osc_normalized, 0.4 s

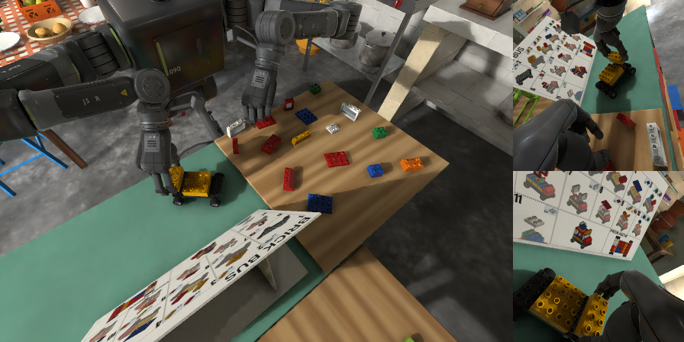R 384 -210 72, 1 0 -100, 79 -62 0, 57, tips 15 10 125, 24 82 125, 6 82 126, -10 43 56, -22 42 51. L 370 52 112, 0 0 -100, -54 84 0, 7, tips 15 -31 124, 15 -62 125, 6 -44 74, -10 -40 66, -21 -39 60. Base. Camera 768 -229 592, -44 32 -84, 59 80 -1

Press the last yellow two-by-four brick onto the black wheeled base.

[-0.003, -0.003, -0.051, 0.000, 0.000, 0.000, 0.13, 0.000, 0.008, -0.003, 0.000, 0.000, 0.000, 0.000, 0.000, 0.000, 0.000, 0.000, 0.000, 0.000, 0.000, 0.000, 0.002, 0.000, -0.001, 0.000, 0.000, 0.000, 0.84, 0.000, 0.000, 0.000, 0.000, 0.000, 0.000, 0.000, 0.000, 0.000, 0.000, 0.000, 0.000, 0.000, 0.000, 0.000, 0.000, 0.000, 0.000]
